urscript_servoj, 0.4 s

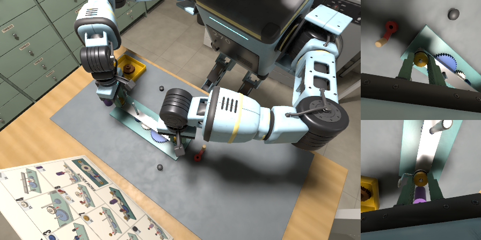R joints 134 24 -104 77 -76 85 106, 598 -144 80, 0 0 -100, 82 57 0, 27. L joints 131 27 -98 88 -80 87 -85, 557 123 80, 0 0 -100, 58 -82 0, 29. Torso joints 361. Base. Camera 713 291 676, -32 -32 -89, -70 72 0
servoj([2.3370, 0.4245, -1.8140, 1.3456, -1.3301, 1.4833, 1.8458]) # right
rq_move(193) # right
servoj([2.2906, 0.4681, -1.7055, 1.5325, -1.3967, 1.5264, -1.4748]) # left
rq_move(188) # left
set_torso([0.361])
set_base([0.000, 0.000, 0.0000])

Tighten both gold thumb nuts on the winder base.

servoj([2.3300, 0.4251, -1.8032, 1.3439, -1.3379, 1.4897, 1.7716]) # right
rq_move(216) # right
servoj([2.2905, 0.4678, -1.7061, 1.5313, -1.3963, 1.5258, -1.4760]) # left
rq_move(210) # left
